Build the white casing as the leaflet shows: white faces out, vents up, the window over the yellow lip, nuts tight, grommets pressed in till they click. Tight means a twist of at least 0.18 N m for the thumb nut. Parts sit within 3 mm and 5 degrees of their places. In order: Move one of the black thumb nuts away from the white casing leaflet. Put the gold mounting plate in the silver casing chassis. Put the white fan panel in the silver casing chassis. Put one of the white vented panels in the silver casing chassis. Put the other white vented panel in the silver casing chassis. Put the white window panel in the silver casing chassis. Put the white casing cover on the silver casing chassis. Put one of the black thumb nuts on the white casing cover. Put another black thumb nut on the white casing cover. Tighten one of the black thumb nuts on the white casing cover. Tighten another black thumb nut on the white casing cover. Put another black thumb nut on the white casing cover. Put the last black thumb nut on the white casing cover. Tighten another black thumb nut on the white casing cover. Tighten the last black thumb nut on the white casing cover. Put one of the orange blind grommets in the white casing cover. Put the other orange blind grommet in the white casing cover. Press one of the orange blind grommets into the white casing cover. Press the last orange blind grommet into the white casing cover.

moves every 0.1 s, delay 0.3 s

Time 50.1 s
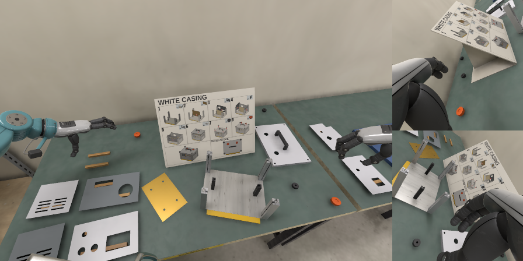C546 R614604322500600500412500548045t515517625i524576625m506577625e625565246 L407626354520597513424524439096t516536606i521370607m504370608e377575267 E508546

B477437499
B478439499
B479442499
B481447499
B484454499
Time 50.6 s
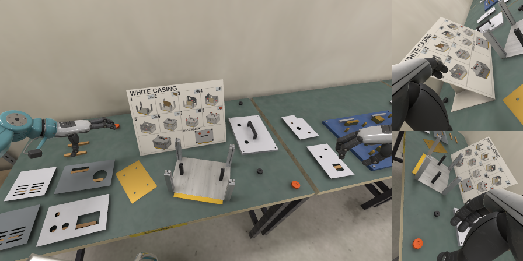C546 R614604322500600500412500548045t515517625i524576625m506577625e624565246 L407625354520597513424524439096t516536606i521370607m504370608e376575267 E508546

B487462500
B489470500
B493480500
B497491499
hold
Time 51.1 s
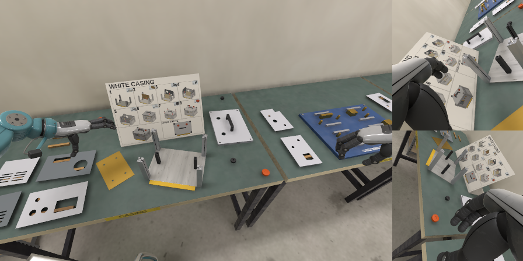C546 R614604322500600500412500548045t515517625i524576625m506577625e625565245 L407625354520597514424524439096t516536606i521370607m504370608e377575266 E508546

hold
hold
hold
hold
hold
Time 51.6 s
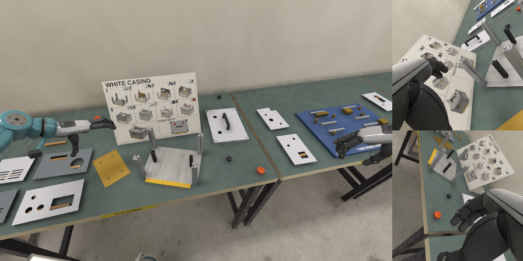C546 R614604322500600500412500548045t515517625i524576625m506577625e628565244 L407626354520597513424524439096t516536606i521370607m504370608e380575265 E508546

hold
hold
hold
L500513500498500502500t500497504i500504504m500504504
L499527500497500505500t500491508i500509508m500509508
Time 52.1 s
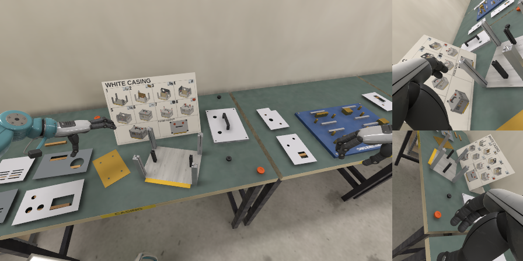C546 R614604322500600500412500548045t515517625i524576625m506577625e627565244 L407625354520597513424524439096t516536606i521370607m504370608e380575265 E508546

L499540500495499508500t500489509i501512510m500512510
L499546501494499509500t500490507m500511508
L500548500494499509500t500493504i500506504m500505504
L500544500495500509500t500498502m500501500
L499534500496500507500t500491503i499512504m500505501
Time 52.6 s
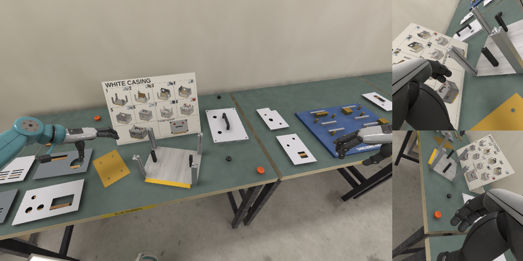C546 R614604322500600500412500548045t515517625i524576625m506577625e627565244 L406638354512599508423514438096t515527614i521380616m504380617e382578268 E508546

L499523501497500505500t500504498i500501501m500501501
L499511500t500501499
L500504500t500493502i500502501m500502501
Lt500476507i500515505m500509502
Lt500502499i500498499m500499499
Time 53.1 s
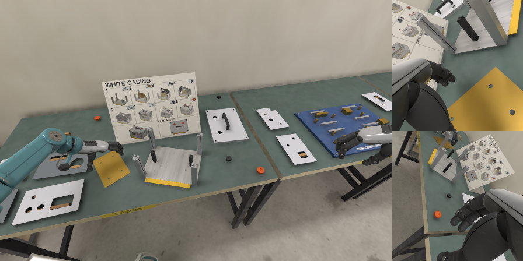C546 R614604322500600500412500548045t515517625i524576625m506577625e627565244 L406656354500600500422500437096t516521618i521388620m504385620e391584274 E508546

L500501500m500496499
L500508500
L500516500
L501518500
L500516500
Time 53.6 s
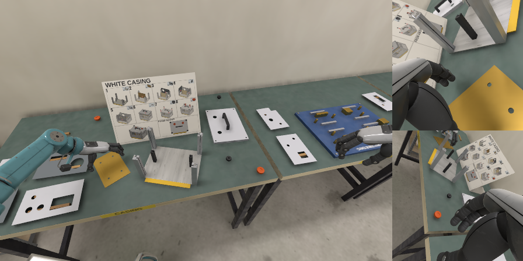C546 R614604322500600500412500548045t515517625i524576625m506577625e627565244 L406657354500600500422500437096t516519619i521386619m504385620e392585275 E508546

L500512500
L500509500
L500507500
L500506500
hold
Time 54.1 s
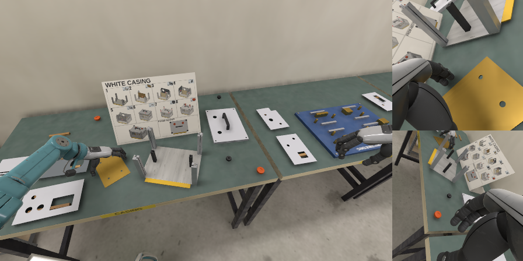C546 R614604322500600500412500548045t515517625i524576625m506577625e627565244 L406665354500600500422500437096t516522618i521385619m504384620e397587278 E508546

hold
hold
Lt500495503i500506503m500505503
Lt500490506i500510506m500510506
Lt500497501i500502500m500501500
L499504499t500495501i500503501m500504501
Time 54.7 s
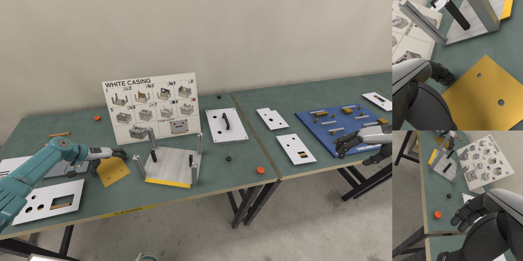C546 R614604322500600500412500548045t515517625i524576625m506577625e627565245 L406666354501600501422501437096t516522617i521385619m504384619e398588279 E508546

Lt500493502i500504501m499506502
hold
Lm499506503
hold
hold
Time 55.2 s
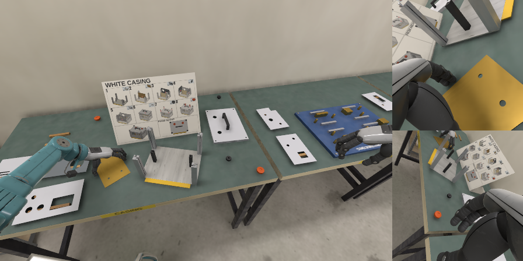C546 R614604322500600500412500548045t515517625i524576625m506577625e627565245 L406666354501600501422501437096t515517620i521391622m505386621e398588279 E508546

L499505498
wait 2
L499505497499495501500
L500505496499490501500
L499505495499488501500
L499505495499488500500
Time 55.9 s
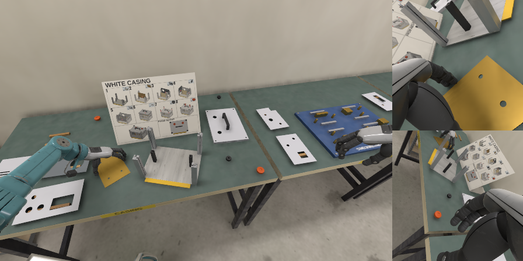C546 R614604322500600500412500548045t515517625i524576625m506577625e627565245 L406666354501600501423501437096t515515622i521394623m505386622e398588279 E508546

L499505495498488500500
L499505495498487500500
L499505494499487500500e490498488
L499505494499487501500
L499505494499487501500
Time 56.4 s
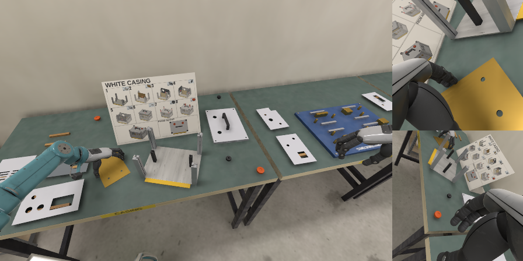C546 R614604322500600500412500548045t515517625i524576625m506577625e627565245 L406666353501600501437501422096t513513622i521394623m505387623e393589272 E508546

L499506494499487500500
L499506495499488500500
L500506494498488500500
L500506494498487500500
L499506494499487500500
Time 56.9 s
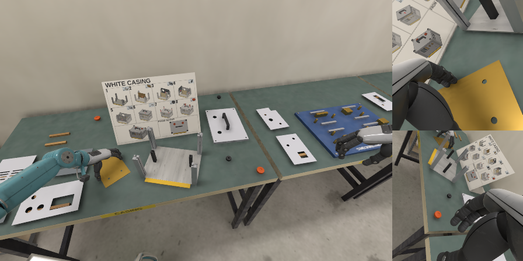C546 R614604322500600500412500548045t515517625i524576625m506577625e627565245 L406665351500600502456501410096t513512622i521393623m505388623e389588266 E508546

L499506494499487500500
L500506494498487500500
L501506494498487500500
L500506494498487500500
L500506494499487500500
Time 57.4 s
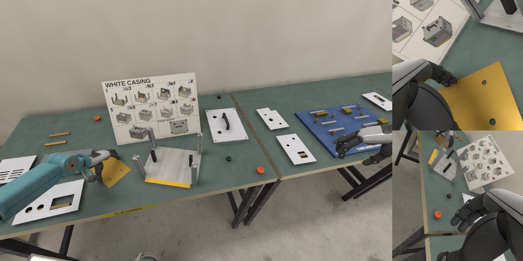C546 R614604322500600500412500548045t515517625i524576625m506577625e627565245 L406665350500600501476501403096t513512622i521393623m505387623e387588262 E508546

L500506494499487500500
L501506493498487500500
L501506493498487500500
L501506493499487500500
L500506494499487500500
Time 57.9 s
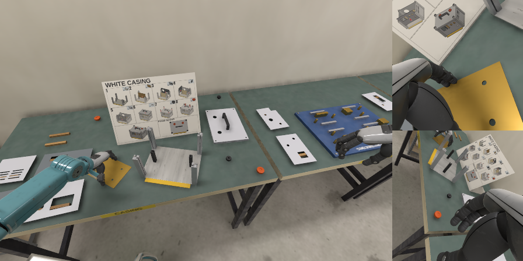C546 R614604322500600500412500548045t515517625i524576625m506577625e627565245 L406665348500600501497501400096t513513622i521393623m505387623e390593257 E508546

L501506494498487500500
L501506493498486500500
L501506493499486500500
L501506494499487500500
L501506494498487500500
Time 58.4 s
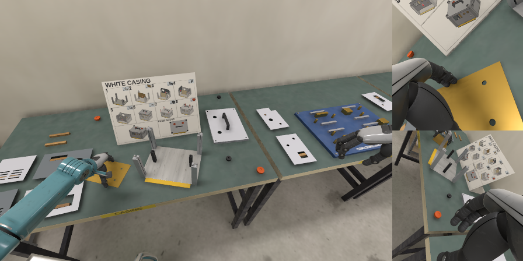C546 R614604322500600500412500548045t515517625i524576625m506577625e627565245 L407665346500600501519501402096t513513622i521393623m505387623e395598253 E508546

L501506493498487500500
L502506493499487499500
L502506493499487499500
L502506491498487500500
L502506488498489500500
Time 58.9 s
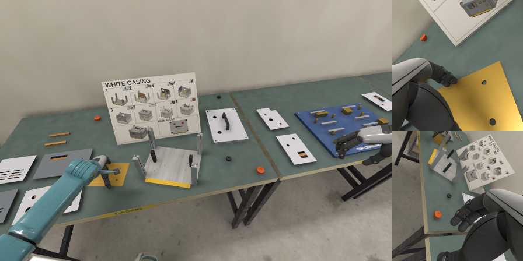C546 R614604322500600500412500548045t515517625i524576625m506577625e627565244 L407665344499600501540501408096t513513622i521393623m505387623e402603251 E508546

L505506479498496500500
L507506469498503499500e491497474
L508506463499508499500e485493468
L509506463499511500500
L509506464498512500500
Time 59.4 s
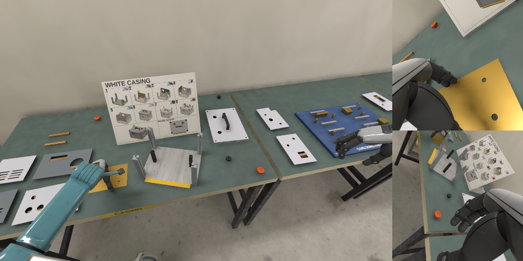C546 R614604322500600500412500548045t515517625i524576625m506577625e627565244 L409665338499600501552501415096t515511623i521393623m505387623e407606247 E508546

L509506465498512500500
L508506468499510499500t499501501i500502502
L506506474499508499500m500506502
L504506484i500503501m501507502
Lt499498501i500502501m501508503
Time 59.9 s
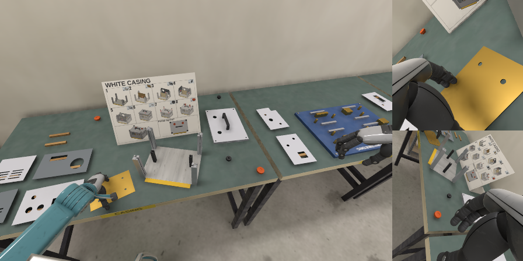C546 R614604322500600500412500548045t515517625i524576625m506577625e627565244 L413665321499600501535501406096t516511623i521393623m504387623e399602231 E508546

Lt500499500i500503501m501504501
L500500500500500500500t500497501m501504501
hold
hold
L500501500t500496501i500503501m500505501
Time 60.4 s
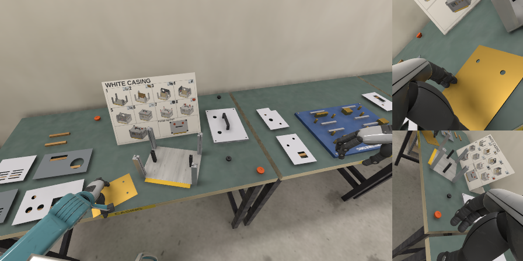C546 R614604322500600500412500548045t515517625i524576625m506577625e627565244 L414666317499600502530502405096t515511623i521393624m503387623e397599226 E508546

hold
Lt500506497i500496498m500501500
Lt500514492i500488493m501494496
Lt499517490i500485491m501492494
L500500500t500508495i500490494m501492495
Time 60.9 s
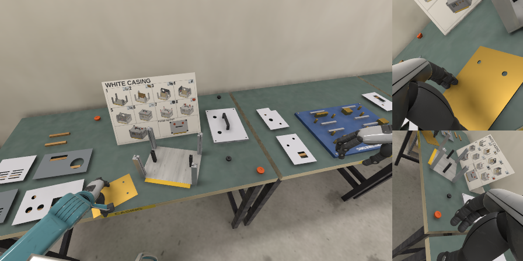C546 R614604322500600500412500548045t515517625i524576625m506577625e627565244 L414665317499600502530503405096t515510624i521396624m504390624e397599226 E508546

Lt502501500i500498499m500497499
Lm500500501
Li500502502m500502501
L501498501499499500500t499499500
L502493503498497499500
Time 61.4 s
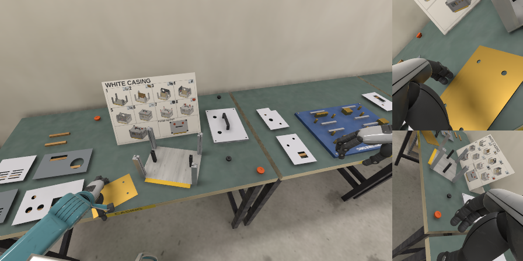C546 R614604322500600500412500548045t515517625i524576625m506577625e627565244 L414666317499600502530502405096t516524617i521382617m505382619e397599226 E508546

L505490506498494499500i500501500
L508493510499491499500
L510497512499489500500
L510500512499488500500
L509500511500489500500
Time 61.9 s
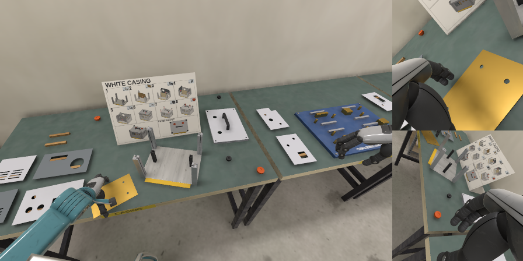C546 R614604322500600500412500548045t515517625i524576625m506577625e627565244 L415663319500600500536500407096t515522617i521384618m505384619e398600228 E508546

L507500508500492500500
L505500505500495500500
hold
L501500501
hold
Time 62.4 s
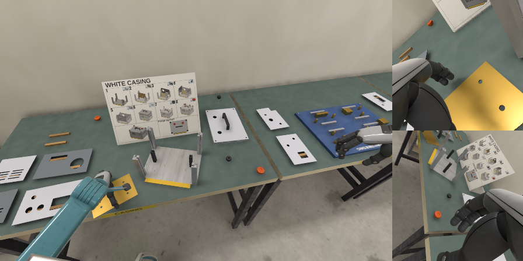C546 R614604322500600500412500548045t515517625i524576625m506577625e627565244 L419662324501600499552499415096t515522617i521384618m505384619e408607233 E508546

hold
L500507500500499500500
L500513499
L500513499
L500509499
L501506500
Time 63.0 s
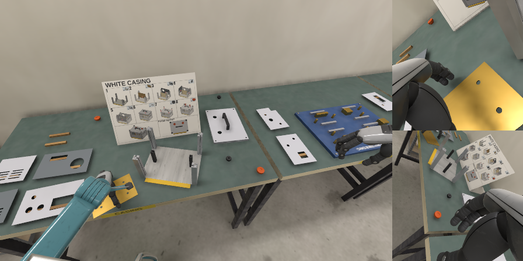C546 R614604322500600500412500548045t515517625i524576625m506577625e627565244 L420664324501600499554499416096t515522617i521384618m505384619e410608234 E508546

Lm500500501
Lm500500501
hold
L500504499t500498502i500502502m500501502
Lt500492505i500508505m500506505
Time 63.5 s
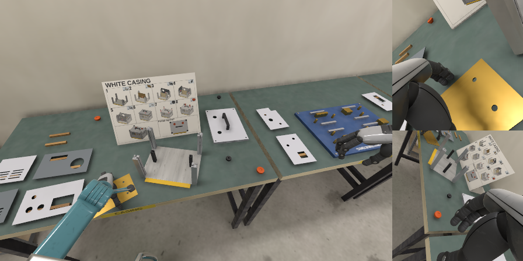C546 R614604322500600500412500548045t515517625i524576625m506577625e627565245 L420667325500600501554501416096t515522617i521384618m504384619e411609234 E508546

Lt500489506i500511506m501511507
L499504499t500495502i500504502m501503502
Lt500493502i500505502m501506502
Lt500494502i500504502m501506502
hold
hold
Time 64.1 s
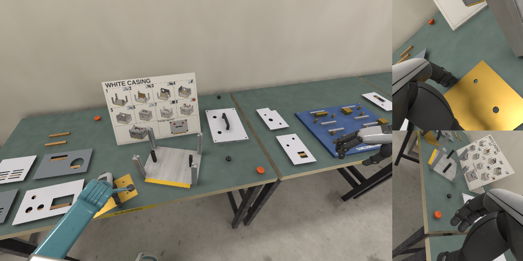C546 R614604322500600500412500548045t515517625i524576625m506577625e627565245 L420666325499600501554501416096t515517621i521392623m504386622e411608234 E508546

hold
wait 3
L501507495498503499500
L502507492498507499500
L502507490498509499500
L502507489498509499500
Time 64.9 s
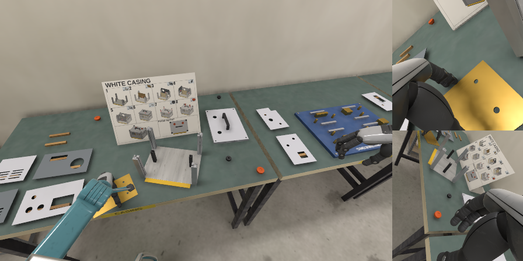C546 R614604322500600500412500548045t515517625i524576625m506577625e627565245 L420666325500600501554501416096t515515622i521394624m504386622e411608234 E508546

L502507489498509499500
L503507489498509499500
L502507489498510500500
L502507488498510500500
L502507487498509499500
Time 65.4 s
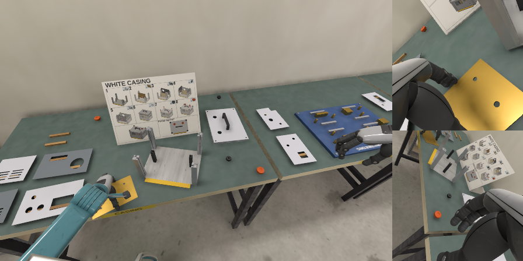C546 R614604322500600500412500548045t515517625i524576625m506577625e627565244 L420666322500600501542501409096t517513623i521393624m504386623e406606231 E508546

L502507484498509499500
L503507480498509499500
L503506476497509499500e485487489
L503506476497508499500t501499500m500507502e486487489
L502506478497506499500e489489490
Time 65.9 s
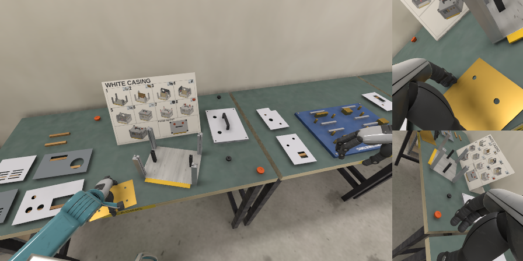C546 R614604322500600500412500548045t515517625i524576625m506577625e627565244 L421666318500600502527502404096t516512623i521392623m504385622e400602227 E508546

L502506484
hold
hold
hold
Li500502501m500503501
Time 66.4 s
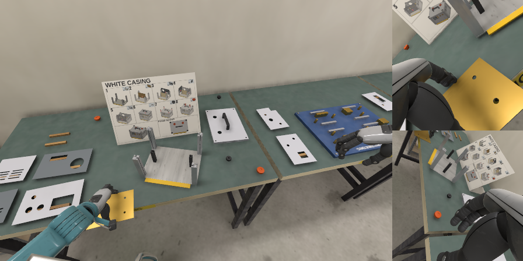C546 R614604322500600500412500548045t515517625i524576625m506577625e627565244 L422666309500600502516502401096t516512623i521392623m504385622e395596221 E508546

Lt500501500i501500500m500500501
Lt500501499i500499499m500499499
Lt500502499i500499499m500499499
Lt500503498i500498499m500498498
Lt500504498i500496498m500498498
Lt500506497i500493495m500497497
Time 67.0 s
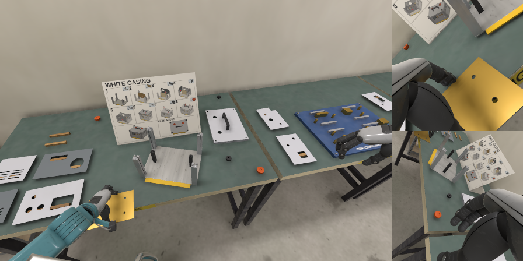C546 R614604322500600500412500548045t515517625i524576625m506577625e627565245 L422666308500600502516502401096t516513622i521390622m504383621e395596220 E508546

Li500493494
Lt499504498i501494494m501500499
L499502500i501498495
Li500500499m501502501
Li500503502
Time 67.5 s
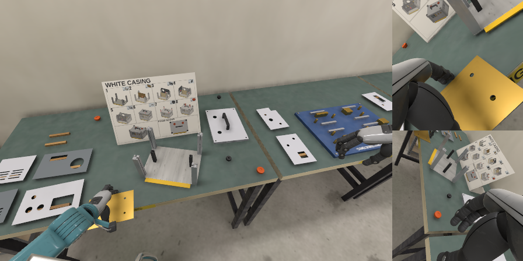C546 R614604322500600500412500548045t515517625i524576625m506577625e627565244 L422667308500600501516501401096t516519619i521383619m504380617e395596220 E508546

Li500503504m500502502
Lt501500500m500503502
hold
L500495499
L500483499m500503502
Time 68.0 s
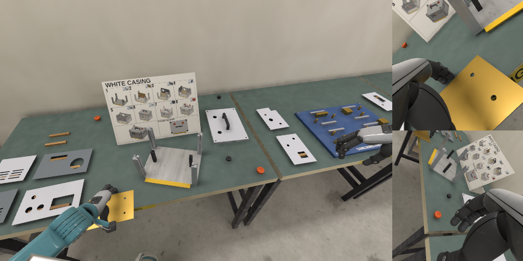C546 R614604322500600500412500548045t515517625i524576625m506577625e627565244 L422667308500600501516501401096t515521618i522384618m504381618e395596221 E508546

L499467500500501500500
L498456499502501500500m500501501
L493459496506501500500
L488472494512502500500t499501499
L485485492517503501500
